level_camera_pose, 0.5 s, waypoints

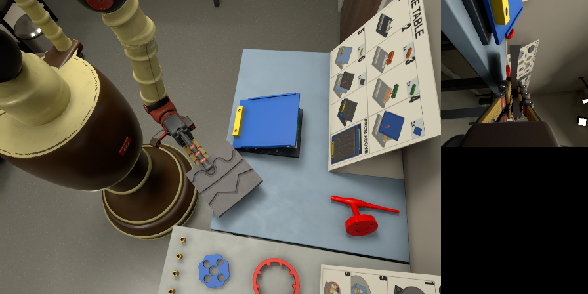R -134 744 278, 60 -1 -80, -4 -100 -2, 10. Camera 793, -12 91 41, 99 13 0
R466686320560499420496400498010

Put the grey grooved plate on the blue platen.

R495672362507500400474403498000
